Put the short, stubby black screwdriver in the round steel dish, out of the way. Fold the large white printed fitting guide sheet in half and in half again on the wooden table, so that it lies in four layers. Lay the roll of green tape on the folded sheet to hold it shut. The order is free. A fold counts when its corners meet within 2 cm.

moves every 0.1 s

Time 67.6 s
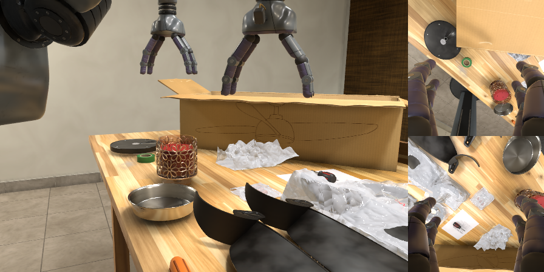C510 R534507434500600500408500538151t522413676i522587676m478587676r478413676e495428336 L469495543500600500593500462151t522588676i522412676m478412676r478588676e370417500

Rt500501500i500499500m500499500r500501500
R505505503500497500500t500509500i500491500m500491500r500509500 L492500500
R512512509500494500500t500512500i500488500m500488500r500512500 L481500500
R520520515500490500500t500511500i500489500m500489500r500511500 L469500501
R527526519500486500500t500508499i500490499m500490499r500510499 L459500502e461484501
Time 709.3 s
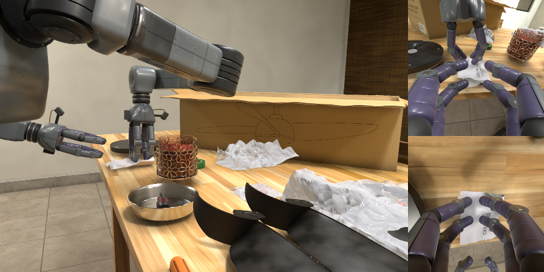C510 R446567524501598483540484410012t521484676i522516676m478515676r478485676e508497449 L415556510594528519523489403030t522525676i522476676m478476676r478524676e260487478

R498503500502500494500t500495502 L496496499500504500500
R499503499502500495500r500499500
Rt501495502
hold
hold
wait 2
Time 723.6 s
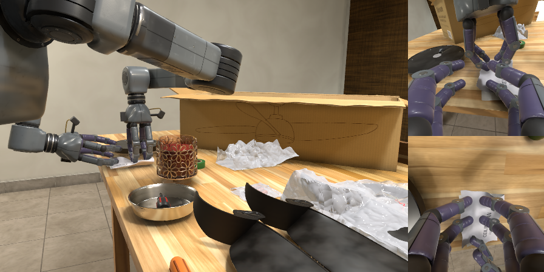C510 R446568524507599485539484409012t523485676i522516676m478515676r478485675e507496451 L422563524583526550549511414043t522531676i522469676m478469676r478531676e268507479

L495501502
L495501502500501500500t500499500i500502500m500501500r500499500
L495500502500501500500
Rt500496501 L497500502i500501500
L499500501
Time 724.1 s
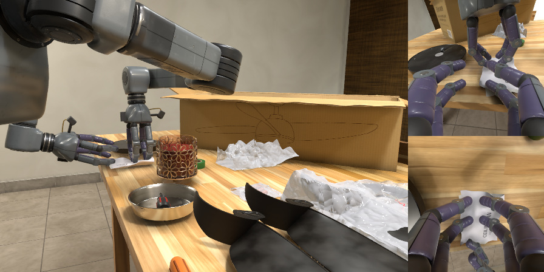C510 R446568524507599485539484409012t523485676i522516676m478515676r478485675e507496451 L420563525584526548547511412040t522530676i522471676m478470676r478530676e266504479

hold
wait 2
Rt499497502 L501497501
L502495502
L502496504
L503499505
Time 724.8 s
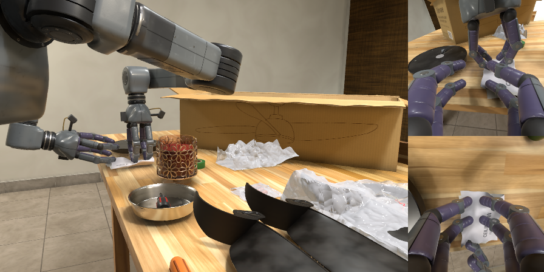C510 R446568524507599485539484409012t522485676i522516676m478515676r478485675e507496451 L420562526584526548547511413040t522530676i522471676m478470676r478530676e266504480

L503501505
L503501505
L502501503
Rt500497501 L501503501
L500504501
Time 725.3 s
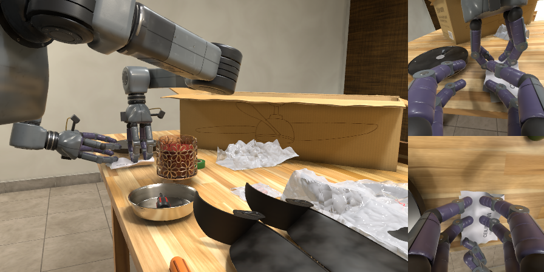C510 R446568524507599485539484409012t522485676i522516676m478515676r478485675e507496451 L422562528584526548547511413040t522530676i522471676m478470676r478530676e267505480

L500504501
L500503501
L500503500
hold
hold
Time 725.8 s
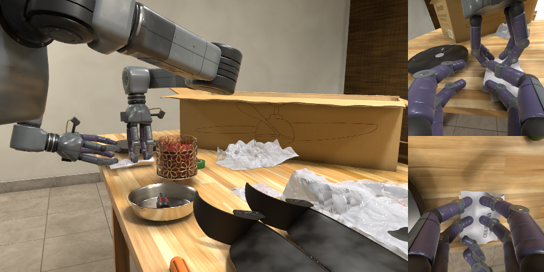C510 R446568524507599485539484409012t522485676i522516676m478515676r478485675e507496451 L421564528584526548547510412040t522530676i522471676m478470676r478529676e268506480

Rt501497501
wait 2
R500503500
hold
R501503499t500496501r500499501 L500501499
L499501498r500501499
L498501497
L498501496
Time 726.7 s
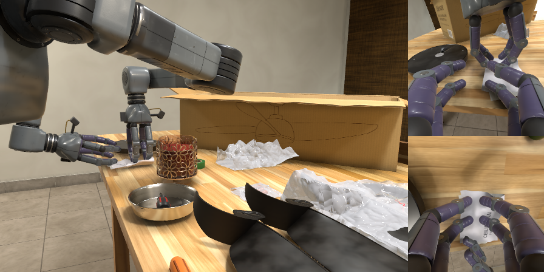C510 R446568524507599485539484409012t523485675i522516676m478515676r478485676e507496450 L421564527584526548547510413040t522530676i522471676m478470676r478529675e267506480

Rt499497502 L499500496
L499500497r500502501
L498500497
L498500496
L499501496
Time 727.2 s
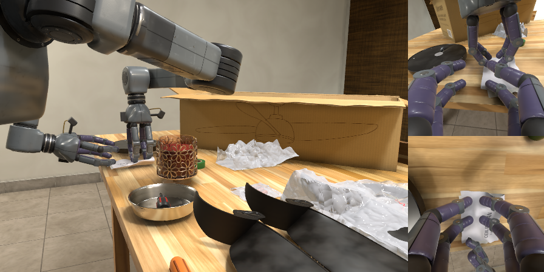C510 R446568524507599485539484409012t522485676i522516676m478515676r478485676e507496450 L420564525584526548547511413040t522530676i522471676m478470676r478530676e266505479

L500501496
L500500496
L500500496
Rr500498500 L500501496
L501501496
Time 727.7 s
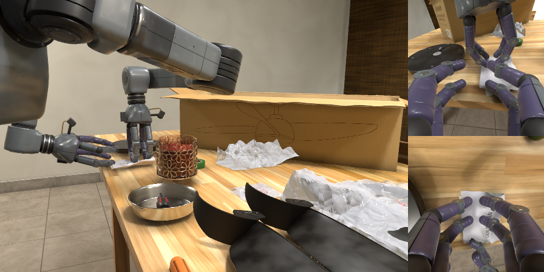C510 R446568524507599485539484409012t522485676i522516676m478515676r478485676e507496450 L420564523584526548547511413040t522530676i522471676m478470676r478529676e266505478

L501500496
Rt501496502r500499501 L500500496r500502501
hold
Ri500499501
hold
Lr500503500
hold
Rt500496501i500500499
hold
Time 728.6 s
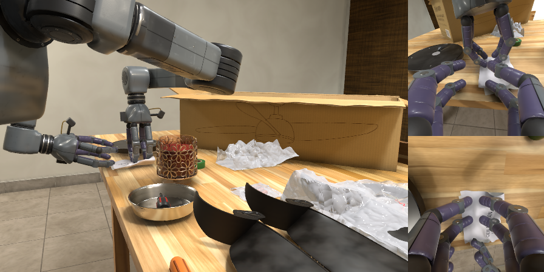C510 R446568524507599485539484409011t522485676i522515676m478515676r478484676e507496451 L420564521584526548547511413040t522530676i522471676m478470676r478530676e266505478

hold
hold
R500497499500501500500
R500491499501502500500r500499500
R499486500502502501500t500499500r500500499
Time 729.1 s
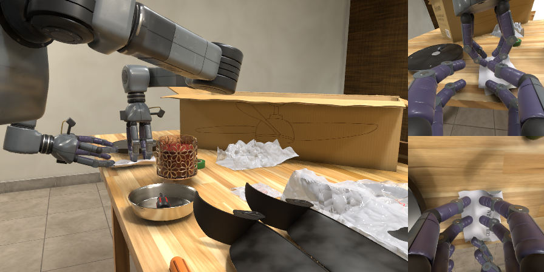C510 R446566524506599486538485409015t522481677i522515676m478515676r478484677e508496450 L420564521584526548547510412040t522530676i522471676m478470676r478530676e266505478

R499486499502503501500t500502499 L500500499t500499500i500501500m500501500r500501500
R499491499503505500500t500503499r500501500 L499496498498501500500t500496499i500506499m500506499r500495499
R499496498503506500500 L498491497497501499500t500498500i500502500m500502500r500497500
R499498498503507500500 L497489497497501498500t500496499i500504499m500505499r500495499
R499498498504507499500 L497490497496501498500t500498500i500501500m500501500r500498500
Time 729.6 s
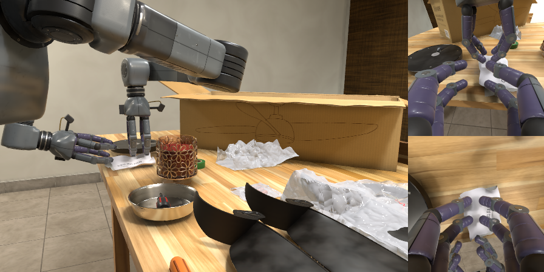C510 R445562523505599491529490405012t522484676i522515676m478515676r478484676e510495448 L419561520585527546546506412034t522527676i522474675m478473676r478527675e265502478

R499498498504507499500 L498492495495502498500t500497499i500504499m500504499r500497499
R499499498504507500500 L498497494495503498500t500494498i500510497m500510497r500491497
R499499498504507499500 L498499494496503498500t500499500i500501500m500501500r500499500
R499498498504506499500 L498499493496503499500t500495499i500507498m500508498r500492498
R499498498504506500500 L497498493495504499500t500501502i500498502m500498502r500502502
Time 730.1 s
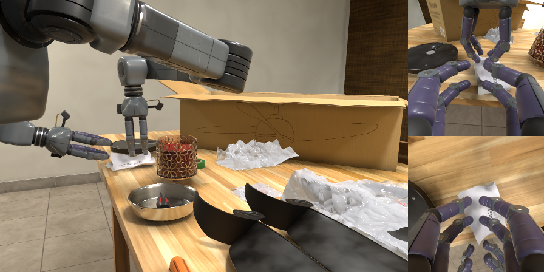C510 R445561522506600498516497401012t522484676i522515676m478515676r478484676e512495445 L418559517587528540542497409024t522522675i522480674m478479674r478521674e263496479

R498498498504507500500 L498498493495504498500t500499500i500502500m500502500r500498500
R499498498504507499500 L498498493496503498500t500493498i500510497m500510497r500490497
R499498498503507499500 L498498494496503499500t500500501i500499501m500500501r500501501
R499499499502504500500 L499499496t500494499i500508498m500509498r500492498
R500500500501501500500 Lt500502502i500495503m500494503r500505503
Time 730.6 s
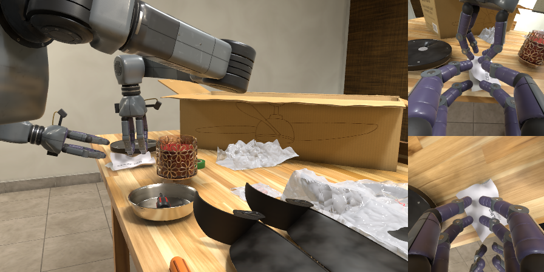C510 R444560522506600504504504400012t522484676i522515676m478515676r478485676e514495443 L417558513590528533537489408016t522519675i522484674m478485674r478517674e261492479

Lt500496499i500505499m500505499r500495499
Lt500503501i500495502m500494502r500505502
hold
Li500495502
L500500500499500500500r500502501
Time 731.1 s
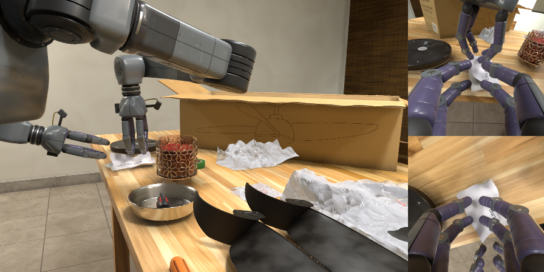C510 R444560522507600504504504400012t522484676i522515676m478515676r478485676e514495443 L417558513590528533537489408019t522519676i522482675m478482676r478519675e261492479

hold
hold
L500501498501506500500t500502500i500498500m500497500r500502500
L500502496501513500500t500504500i500496500m500495500r500504500
L499503496501515500500i500496500m500496500
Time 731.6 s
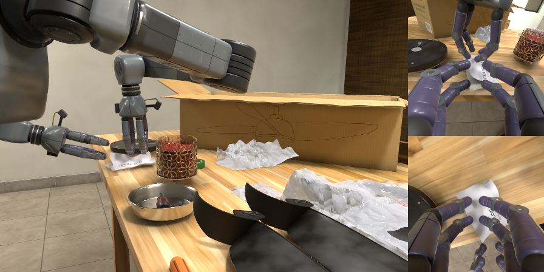C510 R444560522507600504504504400012t522484676i522515676m478515676r478485676e514495443 L418558512593528524528489405023t522521676i522479676m478479676r478521676e261491479

L499503497501515500500t500504500i500495500m500496500r500504500
L499504497500515500500m500497500r500503500e502499504
L498503497500515500500t500504500i500496500m500496500r500504500e501504500
L498504496501515500500i500497500
L498503497501515500500t500504500i500496500m500496500r500504500
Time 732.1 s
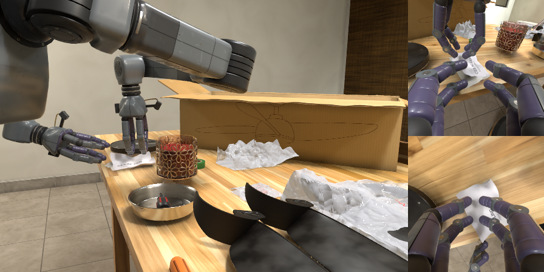C510 R444560522507600504504504400012t522484676i522515676m478515676r478485676e514495443 L417560509596528497500491400034t522527676i522473676m478473676r478527676e263492481

L498503497501515500500
R499500500 L499503498500513500500
R496500497500501500500 L500503499500508500500
R492500494500503501500 L502505499
R490501493500504501500 L503505500
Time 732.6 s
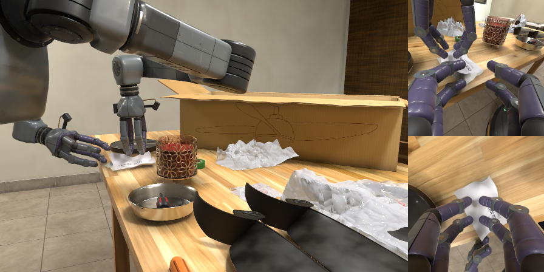C510 R442560520506600504502504400012t522484676i522515676m478515676r478485676e514495443 L417562507594528480481491402040t522529676i522471676m478471676r478529676e265496483

R489501493500503501500 L503505501
R489501493500503501500 L502505501
R490500493500503501500 L502505500
R490500493500503501500 L501503500
R491501494500503501500
